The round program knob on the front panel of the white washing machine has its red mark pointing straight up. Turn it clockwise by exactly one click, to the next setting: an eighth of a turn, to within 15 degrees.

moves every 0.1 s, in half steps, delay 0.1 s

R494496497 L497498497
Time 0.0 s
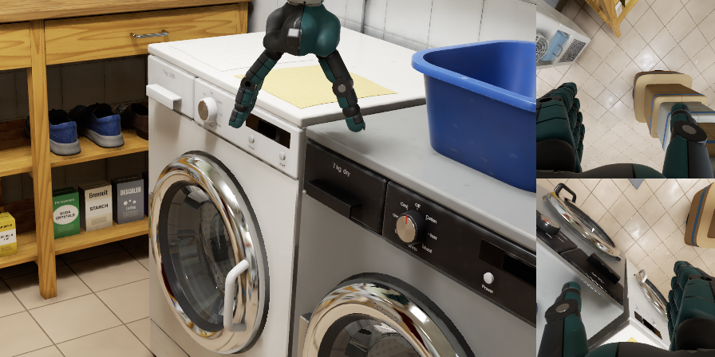C522 R516609600499600500402499519156t500404681i543593684m514593684r486593684l457593684e441539566 L223625670500600500598500481156t500597680i543407683m514407683r486407683l457407683e163590623

R486494502506498503500t500506500i500494500m500494500r500494500l500494500
R471492510515496508500t500511500i500489500m500489500r500489500l500489500
R460494513522494509500t500511500i500489500m500489500r500489500l500489500
R454496515524496511500t500510499i500489500m500489500r500489500l500489500
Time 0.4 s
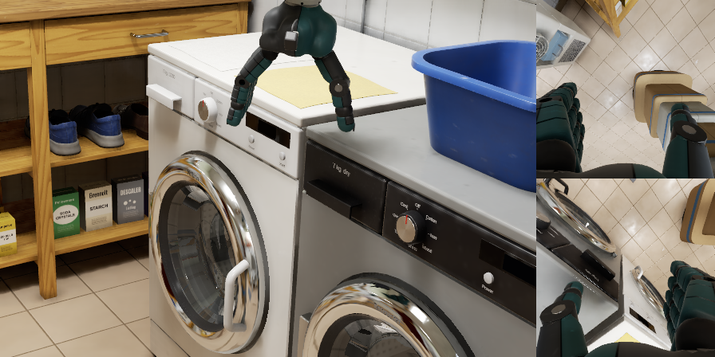C522 R513608602495600508402494516148t500411682i543585684m514585684r486585684l457585684e441537563 L223625670500600499598500481156t500597680i543407683m514407683r486407683l457407683e163590623

R451496518524496511500t500509499i500489500m500489500r500489500l500489500
R454500521524498511500t500510499i500490499m500490499r500490499l500490499 L497498500
R458504520521500511500t500510499i500490499m500490499r500490499l500490499
R463504519521500511500t500510500i500489500m500489500r500489500l500489500e494468517
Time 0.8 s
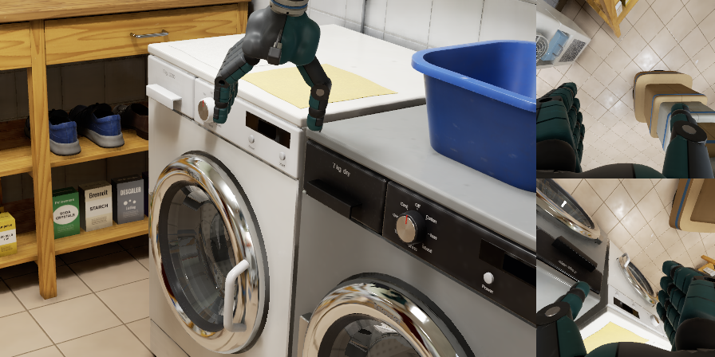C522 R504610608488596524402484513123t500422681i543572684m514572684r486572684l457572684e438524561 L223625670500600499598500481156t500597680i543407683m514407683r486407683l457407683e163590623

R464504520520500509500t500511500i500488500m500488500r500488500l500488500e495464532
R456516533525504509500t500511500i500488500m500488500r500488500l500488500e498476530
R448526546532506511500t500511500i500488500m500488500r500488500l500488500e499500496
R446532551536508510500t500511500i500488500m500488500r500488500l500488500e504530455
